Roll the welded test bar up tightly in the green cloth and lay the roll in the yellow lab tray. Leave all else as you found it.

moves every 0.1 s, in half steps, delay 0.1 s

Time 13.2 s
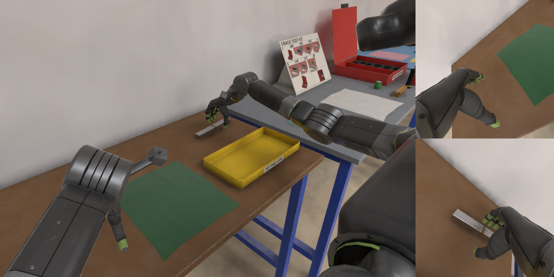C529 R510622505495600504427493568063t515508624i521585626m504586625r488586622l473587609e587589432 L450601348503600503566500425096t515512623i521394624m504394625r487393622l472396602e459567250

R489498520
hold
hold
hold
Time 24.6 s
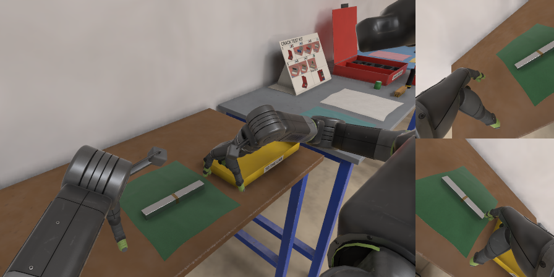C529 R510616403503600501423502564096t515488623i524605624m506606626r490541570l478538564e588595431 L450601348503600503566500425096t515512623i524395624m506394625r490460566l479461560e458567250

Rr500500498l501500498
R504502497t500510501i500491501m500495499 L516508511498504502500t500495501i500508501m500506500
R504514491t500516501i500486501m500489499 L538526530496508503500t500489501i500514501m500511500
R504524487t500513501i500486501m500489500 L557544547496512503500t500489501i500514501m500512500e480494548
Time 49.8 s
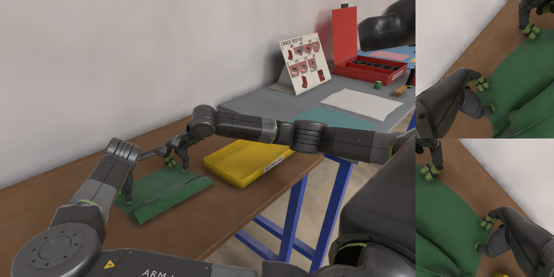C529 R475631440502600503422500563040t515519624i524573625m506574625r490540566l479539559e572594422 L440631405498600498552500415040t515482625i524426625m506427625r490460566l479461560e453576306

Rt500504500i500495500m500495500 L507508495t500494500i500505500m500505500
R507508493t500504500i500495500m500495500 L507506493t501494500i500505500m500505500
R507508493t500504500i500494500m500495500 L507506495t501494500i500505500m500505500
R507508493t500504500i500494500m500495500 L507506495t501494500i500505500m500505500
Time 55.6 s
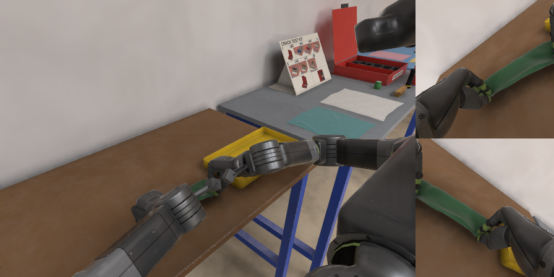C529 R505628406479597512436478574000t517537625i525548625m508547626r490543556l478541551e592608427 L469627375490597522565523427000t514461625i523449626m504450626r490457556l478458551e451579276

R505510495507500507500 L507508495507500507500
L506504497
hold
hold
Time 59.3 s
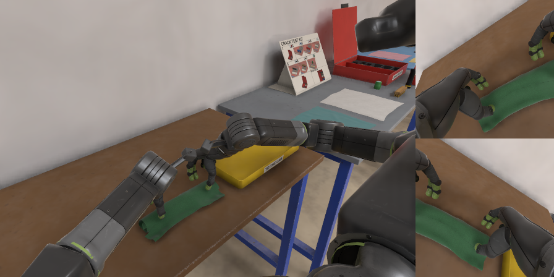C529 R495625412488599489433500574047t515516625i523577625m506578625r490541566l478539560e588598430 L464625385512599511567500426046t515483624i523423626m506423625r490460566l478461559e451576285

R507520495 L508522497
R507518495 L508518497
R506512497 L506512497
R504506497
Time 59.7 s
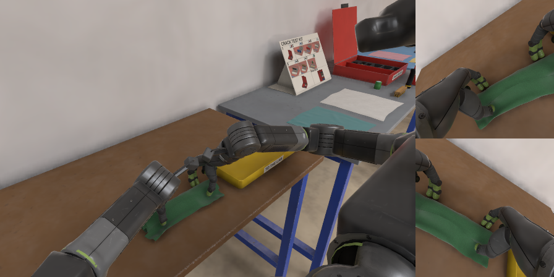C529 R496630411488599489433500574047t515516625i523577625m506578625r490541566l478539560e589601429 L465630384511599511567501426046t515483624i523423626m506423625r490460566l478461559e451578285

R504502499
L502500500
hold
R502500500500500498500
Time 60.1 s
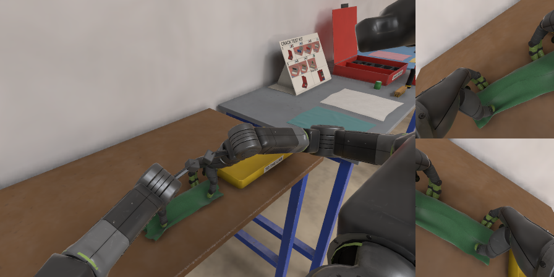C529 R496630411487599489433500574047t515516625i523577625m506578625r490541566l478539560e589601429 L465630384511599511567501426045t515483624i523423626m506423625r490460566l478461559e451578284

Rm500499500
hold
Rt500494499i500506500m500506500 Lt500506500i500495500m500493501
R504500497500500502500t500488500i500511500m500513500 L504498497t500514500i500489500m500486501
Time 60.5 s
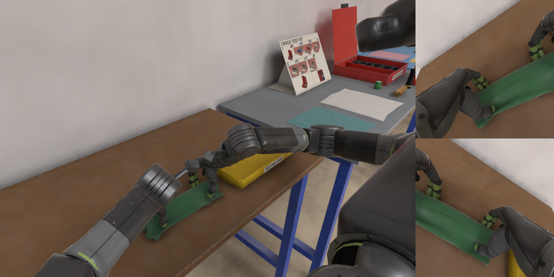C529 R496630411488599489433500574047t515516625i523577625m506578625r490541566l478539560e589601429 L465631384511599511567501426045t515484624i523423626m506423625r490460566l478461559e451578284

R506500497502500502500t500484500i500516500m500521500 L506500497502500502500t500521499i500484500m500478500
R505498495502500502500t500482500i500517500m500527499 L505500495t500524498i500485499m500472498
R505500495502500502500t500485499i500516500m499528497 L507500495t500516499i500486500m500471497
R507500493t500489499m499518498 L507498495m500477496
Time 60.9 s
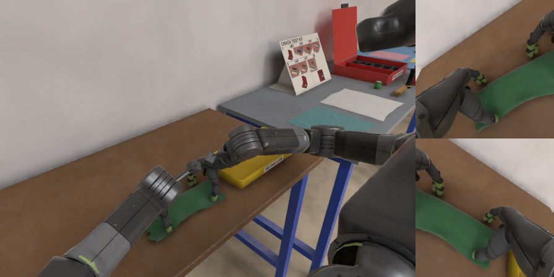C529 R496631410487599490433499574087t515498625i524597625m506602625r490541566l478539560e589601429 L466631383510599512567502426090t515507624i524405626m506398625r490460566l478461559e451579284

R509498492500500502500t500492499m500501501 L509496494502500502500t500501500m500498500
R509500492t500494498m500492502 L509498492i500497499m500509502
R507498495t500496499m501491502 L507500495m500512503
R505498495 L506500497i500497499
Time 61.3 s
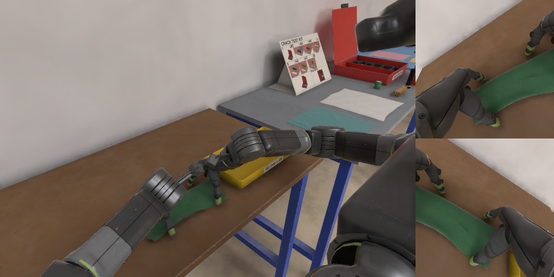C529 R497631409486599491433498574096t515488623i524604625m506608625r490541566l478539560e590602429 L467631382510599513567503426096t515511623i524398626m506391624r490460566l478461559e451579283

Rt500500501m500497501 L506500497
Rt500503501m500498500
Lm500502500
hold
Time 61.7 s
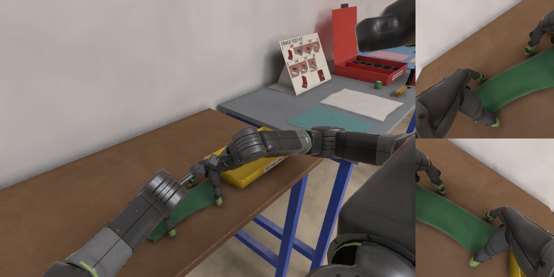C529 R498631408486599491433497574096t515488623i524604625m507605625r490541566l478539560e590602429 L468631381510599513567504426096t515510623i524397625m506394625r490460566l478461559e451579282

Lm500503501
Rt500505501i500498500m500496500 L502498500t500494501i500501500m500505501
R502488502500502498500t500510501i500492500m500491500 L500488500496502499500t500488501i500507500m500510501
R501476504497502496500t500513501i500490500m500487500 L498478500493502497500t500485501i500510500m500513500
R497472507i500492499m500487500 L497474505495502497500t500488500m500512500
R497480507498500498500i500491499m500488500 L495480507t500489500i500508499m500512500
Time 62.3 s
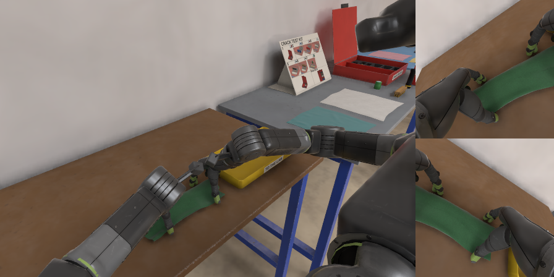C529 R498629409487599490434499575084t515497624i523595626m506596625r490541566l478539560e589601429 L467629381511599511567501426080t515500625i523405626m507403626r490460566l478461559e451578283

R495492507i500489500m500488501 L496490509t500488500i500510500m500512500
R496500509t500488498i500488500m500489500 L496500509t500493500i500511500m500512500
R497510507t500501500i500497500m500497500 L497510507t500496500i500510500m500505500
R501516504t500518499i500493499m500493498r500500498l501500498 L498516502t500497500i500504500m500505500
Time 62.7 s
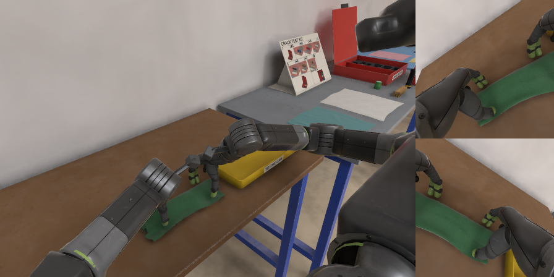C529 R496627410488599489434500575068t515498625i523581625m506580625r490541566l478539560e588600429 L466628383512599510567500425052t515486625i523418626m507420625r490460566l478461559e451577284

R502516500t500504499i500496500m500498500r500499500l501500500 L502514500t500501500i501500500m500501500
R504510499t500502498 L504508497t500489498i500505499m500507498r500500499l500499499
Rt500501499r500500501l500500501 Lt500499500i500502500m500501500r500499500l501500500
Rt500507500 Lt500493499i499505499m500504499r500500499
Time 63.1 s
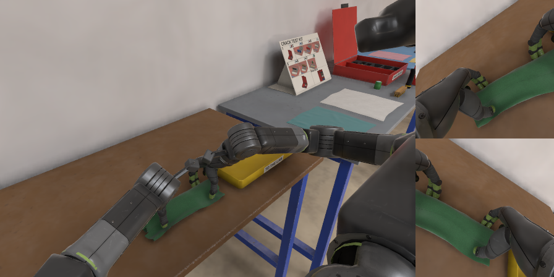C529 R496630410488599489434500575056t515507625i523577625m506577625r490540566l479539559e589602429 L466630383512599510567500425047t515484624i524421625m507423625r490460566l478461559e451578284

Lt500504500i500499500m500497501r500500501l500500501
Rt500502500m500499500 L502500500t500503500
Rt500512499i500493500m500493499r500500499l500500499 Lm500496501
Rt501522496i499488498m499489497r500500497l500500497
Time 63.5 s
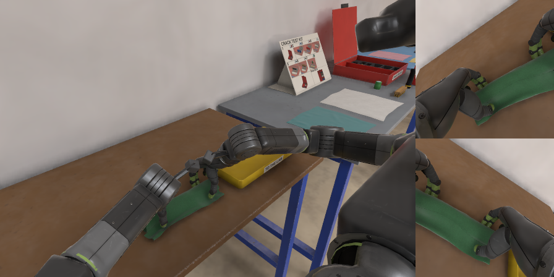C529 R496630410488599489434500575049t515513624i523577625m506577625r490540566l479539560e589602429 L466631383511599510567500425044t515483624i523423625m506425624r490460566l478461560e451578284

Rt501522496i499488498m499489497l501500497
Rt500494501i501506500m500506501r500500501l500500501 Lm500496501
Rt499487502i501510501m501509502l500500502 Lm499496502
R502498500t499493502i501503501m501498502 Lt500495500i500504500m500503501
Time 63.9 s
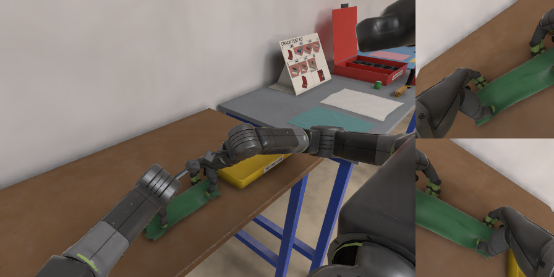C529 R496630410488599489434500575028t516527623i523569624m506570624r490540564l479539557e589602429 L466631383511599510567500425045t515484624i524423625m506424625r490460566l478461560e451578284

R502498498i500501500m500496500
R504498497t500503500i499500500m500495500 L504500499i500504500m500505500
R504498497i500502500m500495500 Lt500496500i500504500m500505500
Li500504500m500505500
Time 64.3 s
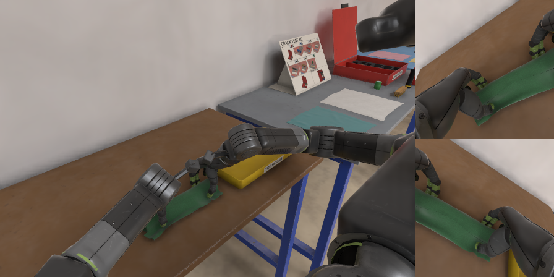C529 R496630410488599489434500575039t515519625i524575625m506571625r490540566l478539559e589602429 L466630383511599511567501425038t515480624i523427625m506426625r490460566l478461560e451578284

Rm500495500 Lt500497500i500504500m500505500
Rm500494500 L504500497t500497500i500504500m500505500
R504498497m500494500 Lt500497500i500504500m500505500
Rm500493499 Lt500496500i500504500m500505500
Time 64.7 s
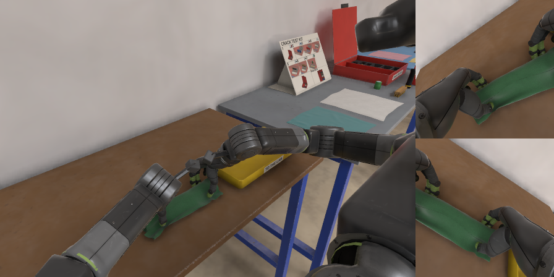C529 R496630410488599489434500575037t515520625i524576625m507567626r490540566l478539559e589602429 L466630383511599511567500425031t515477624i524431625m507430625r490460566l478461560e451578284

Rm499493499 Li500505500m500505500
Rm499493499 Lt500496500i500505500m500505500
Rm500493499 Lt500495500i500506500m500506500
Rm500493499 Li500507500m500507500
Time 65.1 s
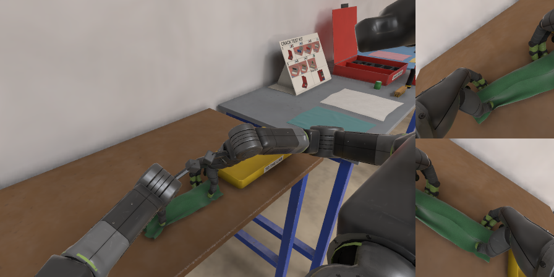C529 R496630410488599489434500575035t515519625i524576625m506562626r490540566l478539559e589602429 L466630383511599511567501425027t515475625i524434626m507433626r490460566l478461560e451578284

Rt500502500m500498499 Lt500499499i500508499
Rt501514497i499494499m499493496r500500499l500500499 Lt500495499i499505499m499504498
Rt502526494i499488498m499488494r500500497l501500497 L506504497t501482496i498510497m499509496r500500498l501500499
Rt502526493m499487494 Lt502470491i497514495m499513494r500500497l501500497
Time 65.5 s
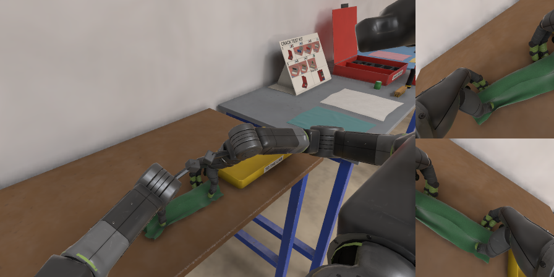C529 R497630410488599489434500575034t515519625i524575625m506561626r490540566l478539559e589602429 L466630383511599511567501425026t515477625i525437626m507436626r490460566l478461560e451578284

Rt502527492i499492498m499485493r500500497 Lt503463487i497519493m499517493
Rt503530491i499494499m499482492r500500497l501500498 Lr500500497l501500497
Rt503532489i499494498m499479491l501500498 Lr500500497l501500497
Rt503532489r500500497l500500498
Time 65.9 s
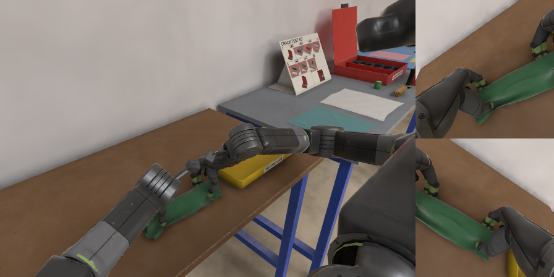C529 R497630410488599489434500575027t515523624i522565623m506563626r490540562l479539556e589602429 L466630383511599511567500425025t515475625i525436626m507435626r490460563l479461557e451578284

Rt503533489i500493498m498477491r500500497l500500498 Lm499517492r500500497l500500498
Rl500500498 Lt504463486r500500497l500500498
Rt503534488i500492498m498477490r500501498l500501498 Ll500500498
Rt504536488i499492498m501476490r500501498 Lr500499497l500499498
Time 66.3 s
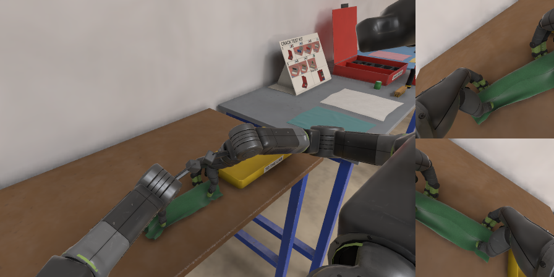C529 R497630410488599490433500575026t514522624i523564623m504563627r490540559l479539553e589602429 L466630383511599511567500425025t515476625i525436626m507436625r490460560l479461554e451578284

Ri499492498l500501499 Lm498517493
Rr500501499l500501499
Rt504537487i499492498m505476489 Lr499499499l500499499
Ri499491498r499501499l500501499
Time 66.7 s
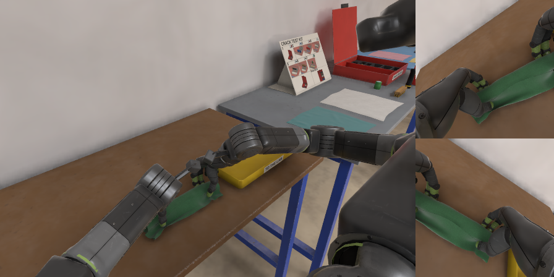C529 R496629410488599490433500574026t515522625i522563624m500562628r490541557l479541552e589602429 L466630383511599511566500425025t515475625i525436626m507435626r491459557l479460552e451578284

Rt503538487i499491497r499501499 Li496520493r499499499l500499499
Ri499490496m498474487 Lr500498499
Rt502538486i499489496m496473487r500502499
hold
